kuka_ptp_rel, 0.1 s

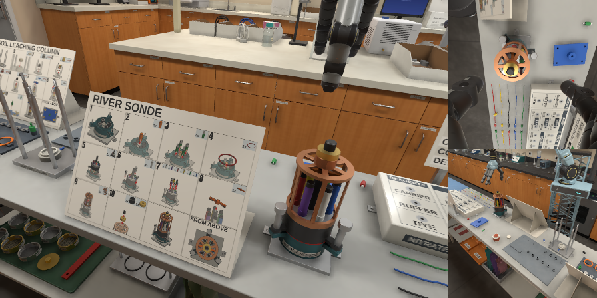R joints 50 27 -5 95 2 58 -41, 460 -552 386, 0 0 -100, 96 -26 0, 112, tips 0 -69 176, 30 121 161, 0 67 178, -30 123 159. Torso joints 606. Base. Camera 3 -413 480, 86 6 -51, 11 -99 6

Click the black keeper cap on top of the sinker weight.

PTP_REL {A1 -0.41, A2 -0.42, A3 0.07, A4 -0.50, A5 -0.08, A6 0.92, A7 0.53}
GRIP(132.1)
SET_index({index_x 0.0, index_y -1.1, index_z 1.0})
SET_middle({middle_x 0.0, middle_y 2.7, middle_z -0.3})
